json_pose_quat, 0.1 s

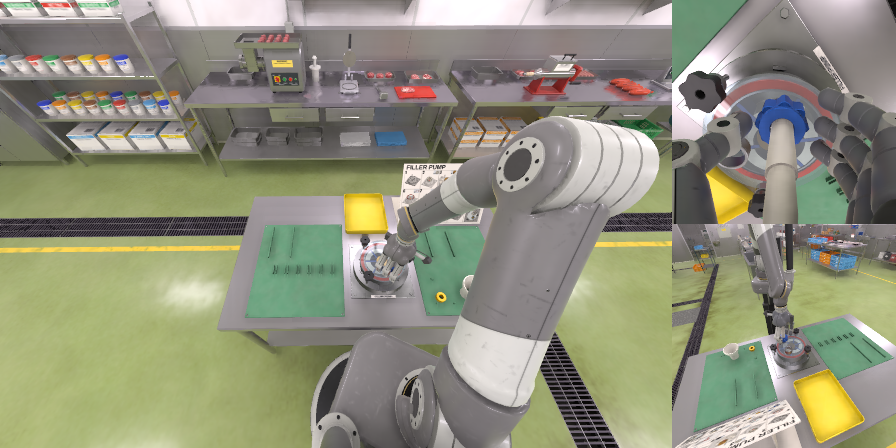R 461 149 130, 0 0 -100, -96 30 0, 63, tips 0 -45 176, 30 41 178, 0 42 178, -30 41 178. Base. Camera 8 187 911, 55 25 -80, 41 -91 0
{"arm": {"position": [0.461, 0.149, 0.130], "rotation": [0.001, 0.593, -0.805, 0.001], "gripper": 0.063, "thumb": [0.000, -0.045, 0.176], "index": [0.030, 0.041, 0.178], "middle": [0.000, 0.042, 0.178], "ring": [-0.030, 0.041, 0.178]}, "base": [0.000, 0.000, 0.000]}

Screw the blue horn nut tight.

{"arm": {"position": [0.461, 0.148, 0.128], "rotation": [0.001, 0.705, -0.709, 0.001], "thumb": [0.000, -0.044, 0.176], "index": [0.030, 0.041, 0.177], "middle": [0.000, 0.041, 0.178]}}
